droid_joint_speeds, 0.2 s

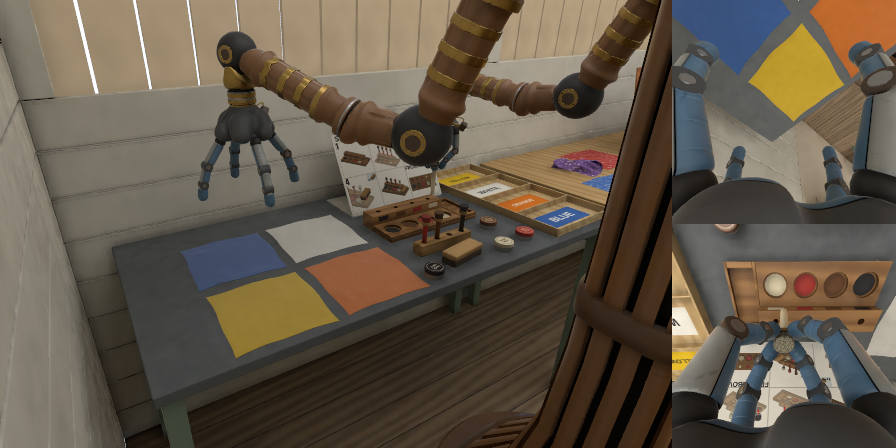R joints -4 20 -5 78 2 -98 -36, 687 -164 198, -1 0 -100, 71 70 0, 22, tips 0 -21 179, 20 0 179, 0 20 179, -21 0 179. L joints 25 16 7 99 -2 -114 57, 558 526 298, 0 0 -100, 0 -100 0, 195, tips 0 110 179, 110 0 179, 0 -110 179, -110 0 179. Torso joints 693. Base. Camera -364 844 640, 78 -46 -42, -51 -86 -1

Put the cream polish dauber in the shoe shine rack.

[0.08, 0.29, 0.03, -0.46, 0.01, 0.17, -0.12, 0.97, 0.000, 0.000, 0.000, 0.000, 0.000, 0.000, 0.000, 0.000, 0.000, 0.000, 0.000, 0.000, 0.00, 0.00, 0.00, 0.00, 0.00, 0.00, 0.00, 0.00, 0.000, 0.000, 0.000, 0.000, 0.000, 0.000, 0.000, 0.000, 0.000, 0.000, 0.000, 0.000, 0.000, 0.000, 0.000, 0.00]
